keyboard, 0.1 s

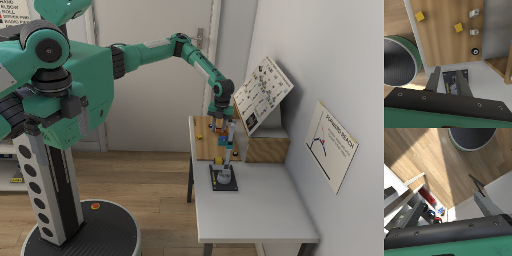R -241 379 517, 1 100 -1, 39 1 92, 110. L 172 746 1198, -1 100 -1, 96 0 -27, 33. Base. Camera 903, 3 53 85, 100 -6 0

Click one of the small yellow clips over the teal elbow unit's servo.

L> d9 f15 w19 q7
